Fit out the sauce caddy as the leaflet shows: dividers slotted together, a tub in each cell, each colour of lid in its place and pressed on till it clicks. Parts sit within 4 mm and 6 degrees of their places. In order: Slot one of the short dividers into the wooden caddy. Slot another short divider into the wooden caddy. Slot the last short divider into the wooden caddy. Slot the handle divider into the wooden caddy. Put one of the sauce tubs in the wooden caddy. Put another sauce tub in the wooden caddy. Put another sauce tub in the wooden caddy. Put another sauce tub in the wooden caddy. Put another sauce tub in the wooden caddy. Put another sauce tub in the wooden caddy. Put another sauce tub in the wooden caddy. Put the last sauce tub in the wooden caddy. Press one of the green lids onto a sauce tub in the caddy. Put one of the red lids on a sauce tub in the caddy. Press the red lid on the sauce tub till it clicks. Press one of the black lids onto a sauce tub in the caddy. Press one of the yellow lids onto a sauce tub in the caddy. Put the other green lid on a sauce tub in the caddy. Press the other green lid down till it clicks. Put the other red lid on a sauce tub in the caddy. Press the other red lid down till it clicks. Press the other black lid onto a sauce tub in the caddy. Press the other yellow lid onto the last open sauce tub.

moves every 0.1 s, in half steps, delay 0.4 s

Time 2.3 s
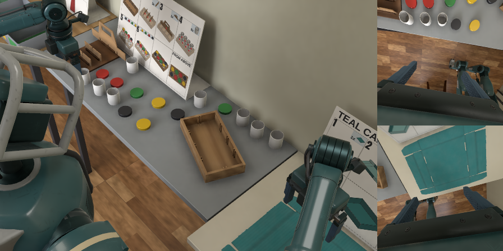C547 R559719384501600500560500420110e528689321 L409726516500600500561500420110e339687494

hold
B501502497
B503506488
B506512477
B509518466
B513523456
B515527447
B517530440
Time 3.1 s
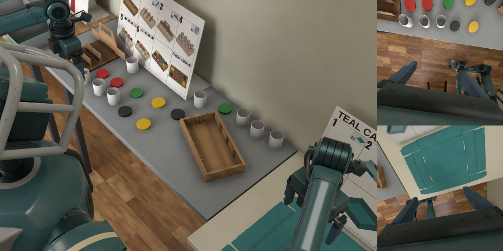C547 R559719383501600500559500419110e527689320 L410725517500600500559500420110e340687496

B518533436
B519534434
B519534434
B519533435
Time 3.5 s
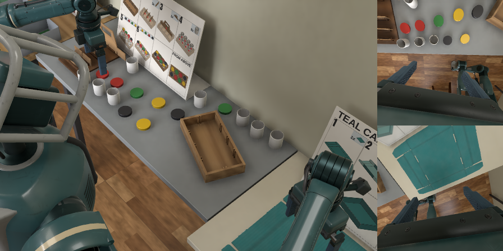C547 R557719374501600500548500412110e517689316 L427725526500600500549500413110e355687514

B518531438
B516528444
B514525451
B511521460
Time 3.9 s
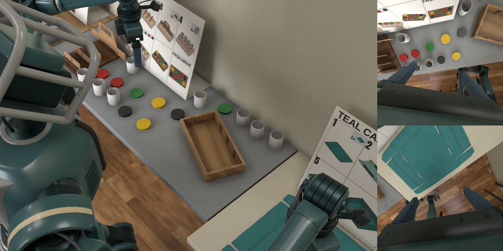C547 R552719361501600500530500404110e501689312 L454726537500600500530500405110e381687539

B509516469
B505510481
B502504492
hold
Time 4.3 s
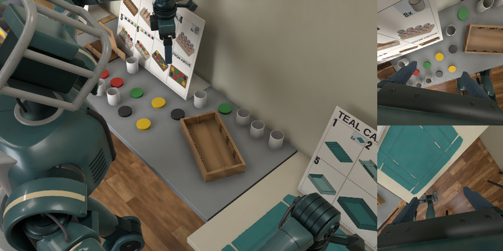C547 R545719350501600500511500401110e487689312 L482726541500600500512500401110e408687556

hold
hold
hold
L495502504500496500500
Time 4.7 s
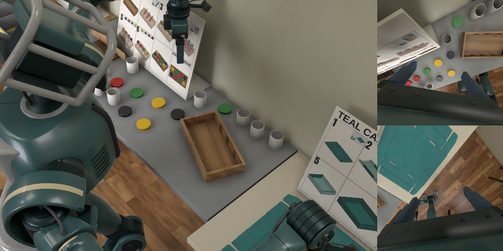C547 R543719348501600500506500400110e482689312 L489726541500600500507500400110e419687561

L488504507500492500500
L483504508500490500500
L479506510500486500500
L474510514500482500500
L469512518500480500497
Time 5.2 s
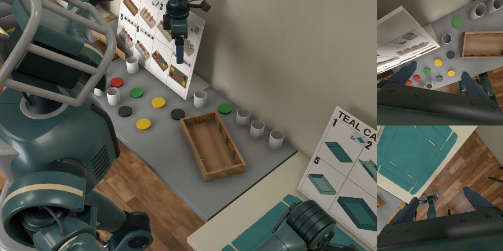C547 R543719348501600500506500400110e482689312 L489726541500600500508500400110e418686560

L462512520500476500500
L458512520500474500491
L453516524500470500500
L450518527500466500494
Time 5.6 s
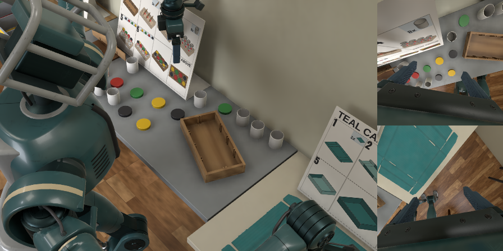C547 R543719348501600500506500400110e482689312 L484727544500600500519500402110e411676558

L448518530500464500500
L445520531500464500493
L444520530500464500500
L444518530500464500493
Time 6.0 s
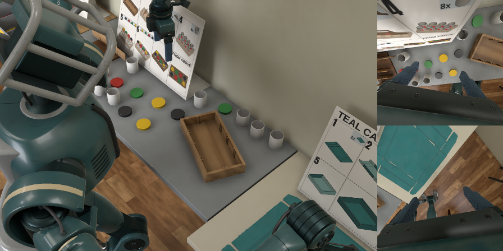C547 R543719348501600500506500400110e482689312 L475731548500600500538500407101e401667553

L444518530500462500500
L444520530500462500494
L444520530500464500500
L444520530500464500493
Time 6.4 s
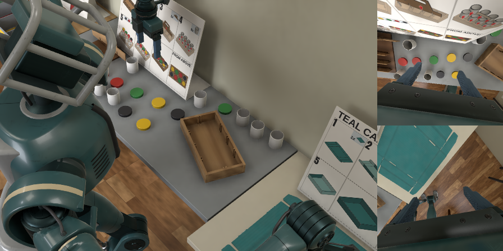C547 R543719348501600500506500400110e482689312 L464735554500600500561500421088e392661547

L444520530502462501500
L443520531502462501493
L443518531500464500500
L443518531500464500493
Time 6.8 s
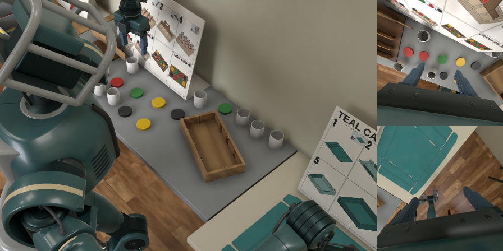C547 R543719348501600500506500400110e482689312 L451739561500600500581500442075e384657540

L444520530500464500500
L443522531500462500494
L444520530500462500500
L443518527501464503493
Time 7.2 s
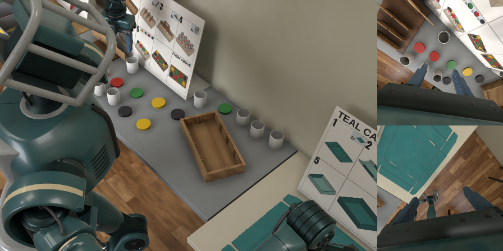C547 R543719348501600500506500400110e482689312 L439744568500600500594500467060e380655536

L444518530502464501500
L443520531500462500495
L443520531500462500500
L444520530500464500500
